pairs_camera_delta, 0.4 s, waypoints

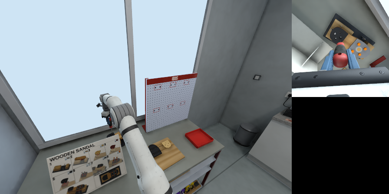R -312 212 852, 0 90 43, 24 -41 88, 31. Base. Camera 843, 0 -90 -43

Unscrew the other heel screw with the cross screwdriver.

position x=+0 y=+2 z=+1 rotation rx=+0.2 ry=-52.1 rz=-25.5 grip=-9
